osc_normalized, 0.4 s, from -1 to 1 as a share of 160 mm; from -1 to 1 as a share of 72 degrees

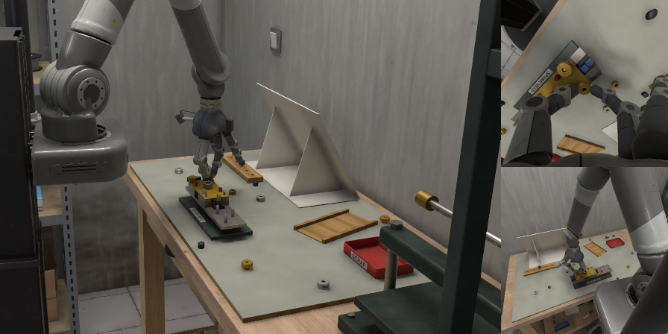R 407 213 109, 0 0 -100, 63 78 0, 21, tips 0 -23 175, 30 120 161, 0 21 177, -30 119 161. Base. Camera 55 -1498 707, 25 91 -32, 97 -25 3

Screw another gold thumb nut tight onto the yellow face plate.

[0.002, 0.000, 0.003, 0.000, 0.000, -0.132, 0.94, 0.000, 0.017, 0.000, 0.000, -0.065, 0.042, 0.000, -0.018, -0.006, 0.000, -0.063, 0.042, 0.000, 0.000, 0.000]
